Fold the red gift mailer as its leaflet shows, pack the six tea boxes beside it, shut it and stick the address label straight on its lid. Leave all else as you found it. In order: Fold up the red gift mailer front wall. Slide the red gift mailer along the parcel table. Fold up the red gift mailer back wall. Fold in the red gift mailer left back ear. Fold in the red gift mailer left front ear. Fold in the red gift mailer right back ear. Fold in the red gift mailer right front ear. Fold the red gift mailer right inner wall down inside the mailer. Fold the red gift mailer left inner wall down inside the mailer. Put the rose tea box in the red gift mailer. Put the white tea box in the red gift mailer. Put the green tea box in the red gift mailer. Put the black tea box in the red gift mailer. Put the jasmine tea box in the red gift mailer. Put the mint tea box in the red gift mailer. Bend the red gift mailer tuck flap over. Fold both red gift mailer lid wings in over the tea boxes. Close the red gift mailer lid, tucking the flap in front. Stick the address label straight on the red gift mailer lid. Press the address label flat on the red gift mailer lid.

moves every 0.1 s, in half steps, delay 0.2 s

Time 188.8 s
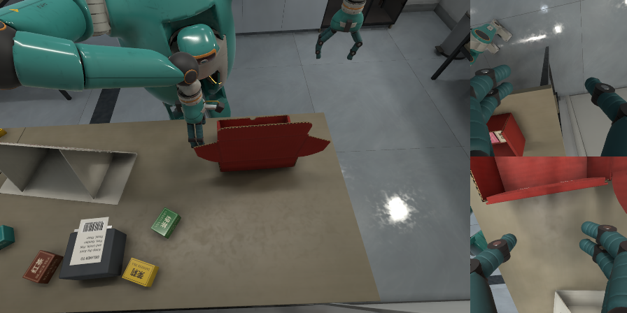C559 R466643355501600500495500400077t500452646i512546647m488546647e412549322 L581630429500600500598500480088t500553645i512448647m488448647e572550500

R441500449499512502500
R442500447499514502500t500498500m500501500e421496518
R442500447500514500500
R446500448500512500500t500498500i500502500m500502500
R462506440499514502500
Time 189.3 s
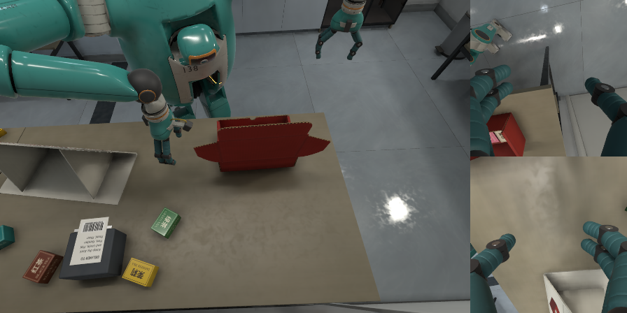C559 R447642342500600500483500401080t500451646i512548647m488548647e386548324 L582629428500600500598500479088t500553645i512448647m488448647e572550500

R484504427498514501500m500502500
R494506424500514500500t500499500
R494508424500516500500t500498500i500502500m500502500e498502499
R492508423500516500500
R494508422498514499500t500499500
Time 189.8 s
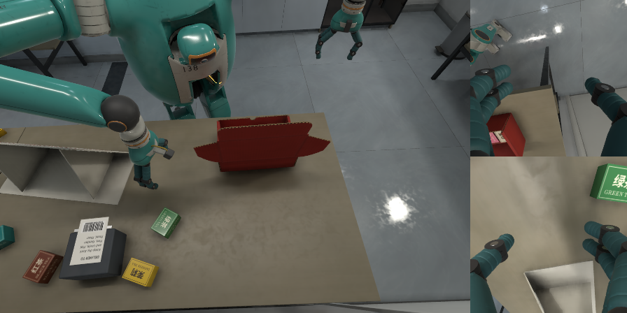C559 R440643325500600500472501404083t500449646i512550647m488550647e374550328 L582629429500600500598500480088t500553645i512448647m488448647e572550500

R505512421498512499500
R518516420500510500500
R522516419499510502500
R520516425498510501500
R513508454498506499500
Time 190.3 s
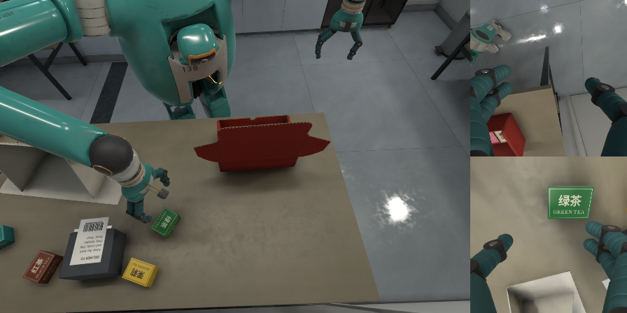C559 R441647302500600501459501409086t500448646i512551647m488551647e378553325 L581629429500600500598500480088t500553645i512448647m488448647e572550500

hold
R500500500
hold
hold
hold
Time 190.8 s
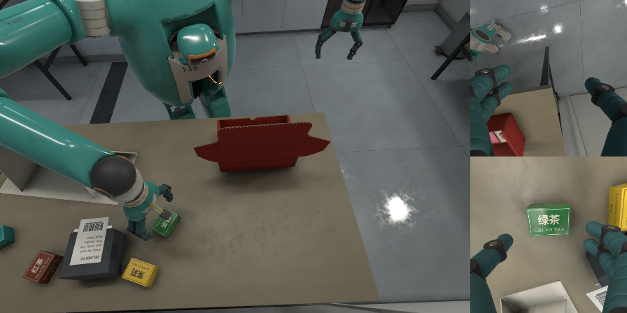C559 R444649293500600500455500410086t500448646i512551647m488551647e384556323 L581629429500600500598500480088t500553645i512448647m488448647e572550500

R501530496i500499500m500499500e512508495
R502558494500502500500
R501566496
R501556498t500502500i500498500m500498500
R499544502t500505500i500498500m500498500
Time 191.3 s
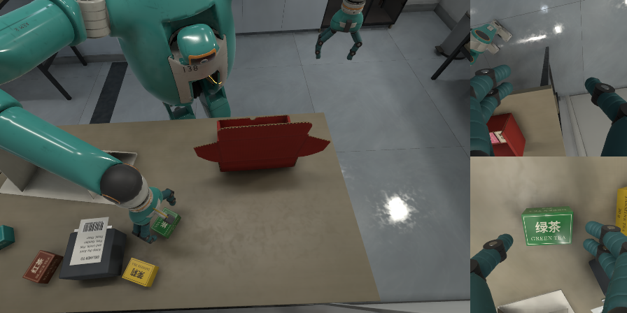C559 R444657293500600500455500411086t500448646i512551647m488550647e386559321 L582630429500600500598500480088t500553645i512448647m488448647e572550500

R500528500t500502500
R502512501t500505500i500497500m500497500
R502504501t500498500i500501500m500501500
Rt500499500i500500499m500501500
Rt500501500i500497500m500497500
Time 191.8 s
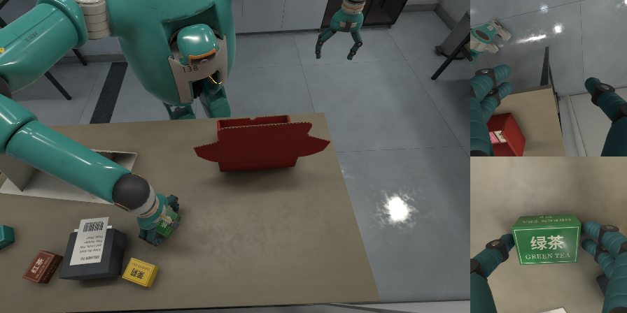C559 R444665293500600500455500411079t500452646i512548647m488548647e389564320 L582629429500600500598500480088t500553645i512448647m488448647e572550500

Rt500510500i500489500m500489500
Rt500505500i500497500m500497500
Rt500501500i500498500m500499500
Rt500500499i500499500m500499500
Rt500509499i500492499m500492499
Rt500517498i500486499m500486499
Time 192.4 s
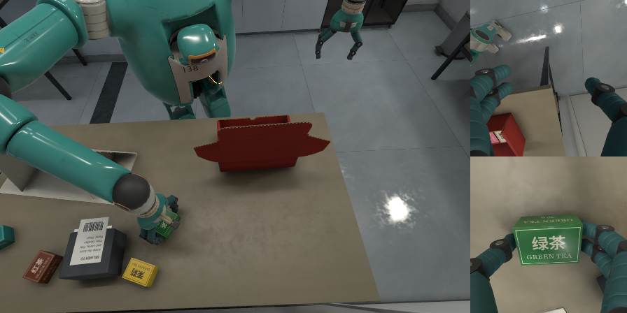C559 R444665293500600500455500411071t500456646i512543647m488544647e389564320 L582629429500600500598500480088t500553645i512448647m488448647e572550500

Rt500501500i500499500m500499500
Rt500508500i500494500m500494500
Rt500516498i500488499m500489499
Rt500521497i500485498m500485498
Rt500520496i500484498
Rt500522495i500482497m500483497
hold
Rt500521496
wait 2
R500480500
R498462506
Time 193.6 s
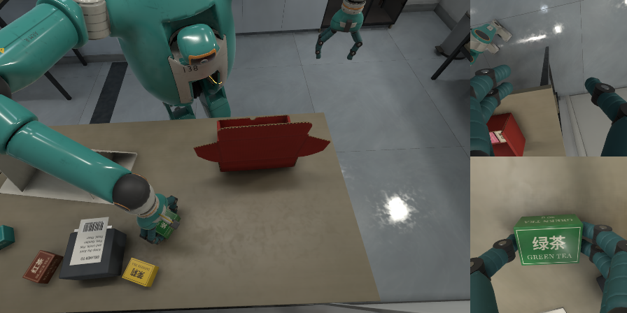C559 R444665293500600500455500411063t500460645i512540647m488540647e389564320 L582629429500600500598500480088t500553645i512448647m488448647e572550500

R490458537500492500500
R481466570500486500500e463462515
R478470583500484500500
R479472584500482500500
R491476580502482501500
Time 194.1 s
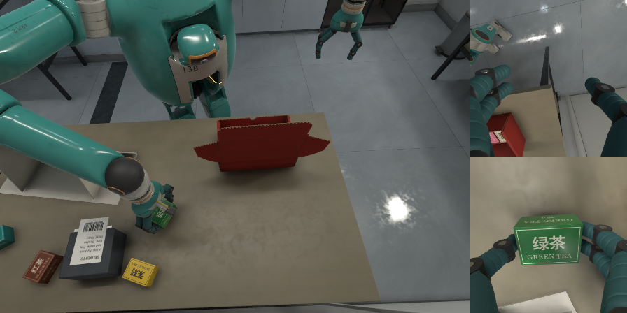C559 R442657300500600500460500409063t500460645i512540647m488540647e383558322 L582629429500600500598500480088t500553645i512448647m488448647e572550500

R501484579502484501500
R508486577502484501500
R509486575502484501500
R509488575500484500500e513488499
R513486574500484500500
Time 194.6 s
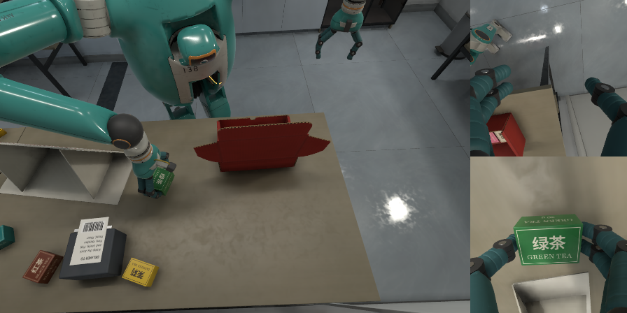C559 R440652323500600500475500403063t500460645i512540647m488540647e377553325 L582629429500600500598500480088t500553645i512448647m488448647e572550500

R530482564502486501500
R549480555502488501500
R559478551500488500500
R559478551500488500500e575486491
R558478553502488501500
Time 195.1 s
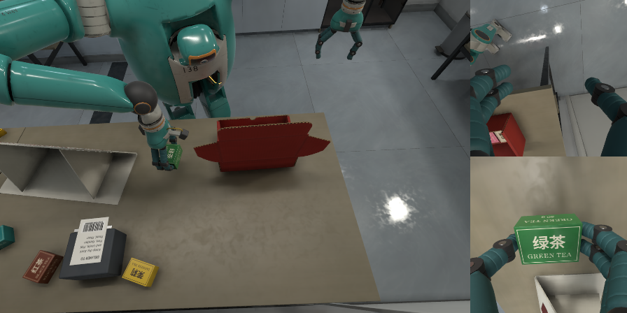C559 R445648340500600500488500401063t500460645i512540647m488540647e385551323 L581629429500600500598500480088t500553645i512448647m488448647e572550500

R553478550502490501500
R533488530500494500500
hold
R500500500
hold
